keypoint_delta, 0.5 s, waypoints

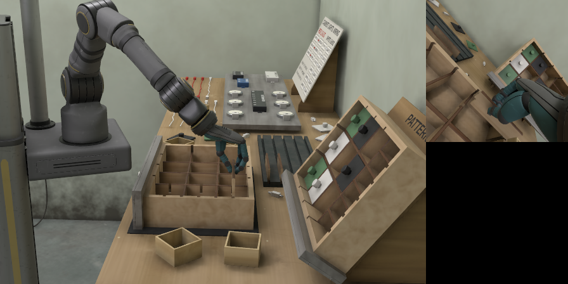R 54 478 1226, 13 99 -4, 99 -13 -5, 0, tips 13 32 103, 18 44 105, 4 45 105. Base. Camera 593, 0 32 95, 100 -1 0

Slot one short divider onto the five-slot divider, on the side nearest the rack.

R499506500t505535479i497473481m500486491
